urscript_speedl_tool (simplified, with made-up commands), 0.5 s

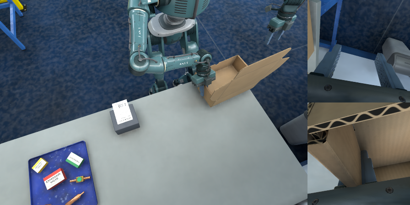R 260 830 433, 19 89 -42, 90 1 43, 9. L 613 698 677, 9 98 -18, 91 0 42, 60. Base. Camera 876, -1 91 42, 100 1 0

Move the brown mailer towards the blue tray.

right: speedl(in_tool([0.000, 0.000, 0.000, 0.00, 0.00, 0.00]), a=5)
right: rq_move(255)
left: speedl(in_tool([0.000, 0.000, 0.000, 0.00, 0.00, 0.00]), a=5)
left: rq_move(115)
set_base([0.018, -0.092, 0.037])
